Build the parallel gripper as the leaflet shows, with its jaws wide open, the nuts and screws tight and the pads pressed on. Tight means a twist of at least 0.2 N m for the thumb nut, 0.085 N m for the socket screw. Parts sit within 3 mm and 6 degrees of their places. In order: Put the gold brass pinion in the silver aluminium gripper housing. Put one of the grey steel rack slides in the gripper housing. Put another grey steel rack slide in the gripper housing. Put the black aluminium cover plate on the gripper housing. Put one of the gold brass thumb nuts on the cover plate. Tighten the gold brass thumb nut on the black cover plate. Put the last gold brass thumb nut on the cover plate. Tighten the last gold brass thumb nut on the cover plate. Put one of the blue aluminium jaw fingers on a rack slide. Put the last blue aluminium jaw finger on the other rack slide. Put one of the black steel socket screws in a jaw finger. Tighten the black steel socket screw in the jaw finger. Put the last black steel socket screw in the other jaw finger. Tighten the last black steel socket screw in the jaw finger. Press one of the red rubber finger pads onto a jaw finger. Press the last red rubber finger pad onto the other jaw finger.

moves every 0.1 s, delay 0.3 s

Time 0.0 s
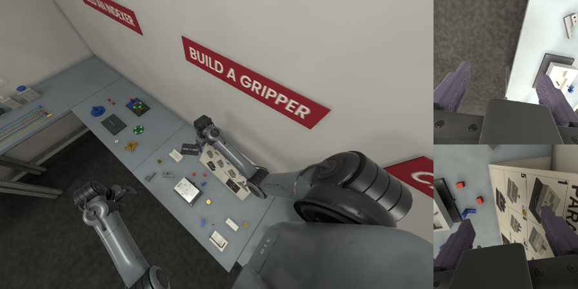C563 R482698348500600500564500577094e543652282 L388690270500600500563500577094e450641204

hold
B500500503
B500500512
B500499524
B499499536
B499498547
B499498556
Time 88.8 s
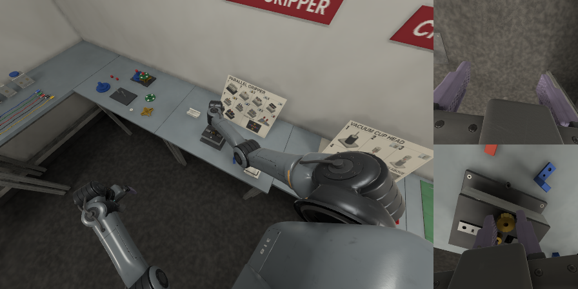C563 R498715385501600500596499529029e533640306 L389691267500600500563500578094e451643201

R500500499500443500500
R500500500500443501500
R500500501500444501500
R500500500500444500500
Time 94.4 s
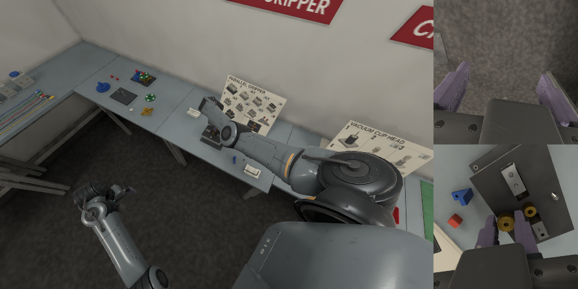C563 R498715385500600500426500433029e517620316 L389691267500600500563500578094e451643201

R500500500500485500500
R501500501500471500500
R501500500500458500500
R500500500500449500500
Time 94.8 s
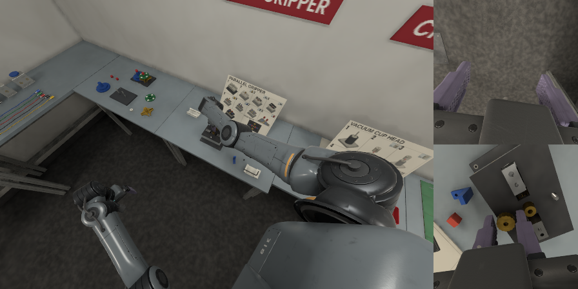C563 R498715385500600500433500426029e517620316 L389691267500600500563500578094e451643201

R500501500500445500500
R500500500500444500500
R500500500500444500500e510518489
R500500500500444500500
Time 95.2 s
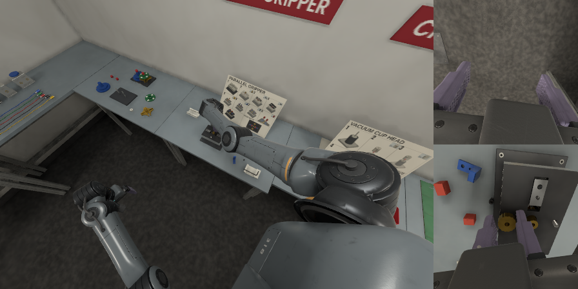C563 R498715385500600500499500400029e518624313 L389691267500600500563500578094e451643201

R501501500500444500500
R500500500500444500500
R500500500499444500500
R500501500499445500500
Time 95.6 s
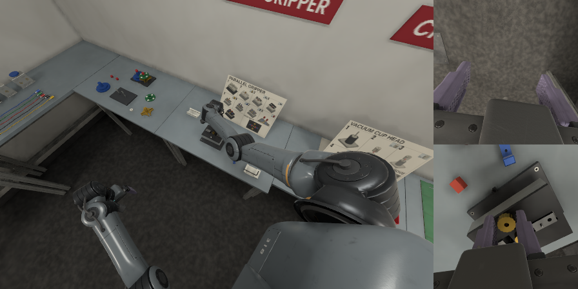C563 R498715385500600501575500434029e523632309 L389691267500600500563500578094e451643201

R500500501500445500500
R500500500500445501500
R501500500500444501500
R500500500500444500500
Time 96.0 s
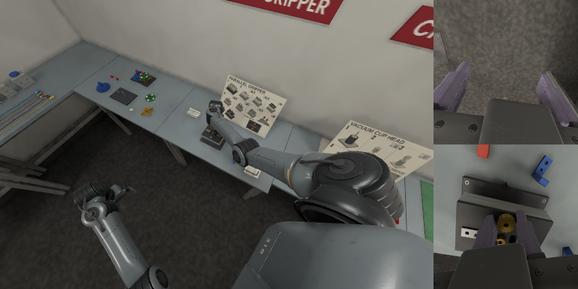C563 R498715385501600500599499514029e530638306 L389691267500600500563500578094e451643201

R500500500500445500500
R500500501500445500500
R500501500500444500500
R500500500499445501500
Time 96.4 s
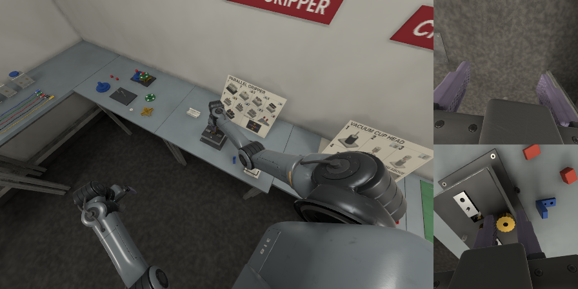C563 R498715385501600500554499584029e537641306 L389691267500600500563500578094e451643201

R500500500499445501500
R499499501500444500500
R500500500500444500500
R500500500500446500500
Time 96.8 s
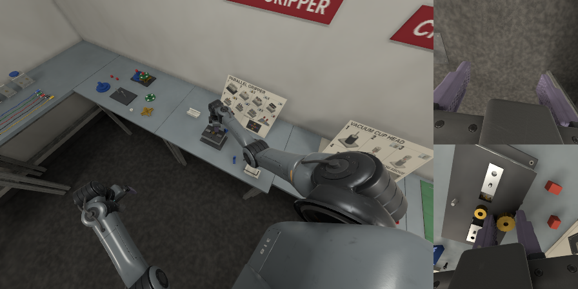C563 R498715385500600500462500592029e541640309 L389691267500600500563500578094e451643201

R500500499499454500500
R499500499499465501500
R500500500500481501500
R500500499500494500500
